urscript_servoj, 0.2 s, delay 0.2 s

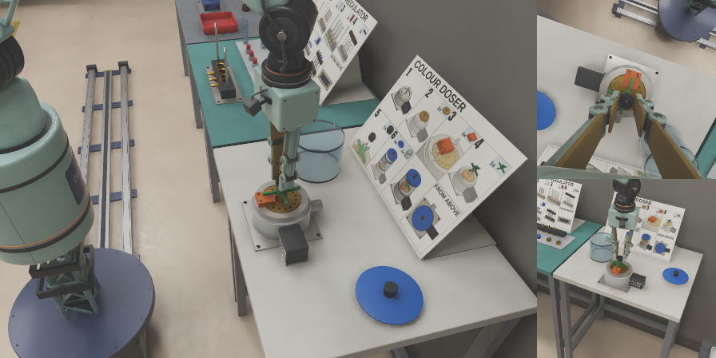R joints 27 32 116 0 32 -37, 630 -302 147, 0 0 -100, -18 98 0, 28. Torso joints 165. Base. Camera 426 -978 786, 18 71 -68, 97 -24 1
servoj([0.4672, 0.5604, 2.0199, 0.0021, 0.5617, -0.6523])
rq_move(214)
set_torso([0.165])
set_base([0.000, 0.000, 0.0000])

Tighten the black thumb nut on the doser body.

servoj([0.4678, 0.5592, 2.0230, 0.0030, 0.5583, 0.0211])
rq_move(255)
